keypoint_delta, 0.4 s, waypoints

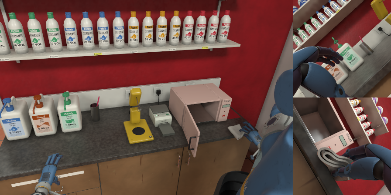R 720 953 1164, -8 48 88, -39 -82 41, 8, tips 21 48 145, 28 72 146, 7 71 146, -11 121 136. L -440 895 767, -5 65 76, 4 76 -65, 116, tips 15 27 139, 23 -111 142, 6 -111 142, -10 -112 137. Camera 1821, 1 50 87, 100 -3 0

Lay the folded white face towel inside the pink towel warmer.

R500497502496493503502506496t500503500i499495499m500494499r500500500 L500500500
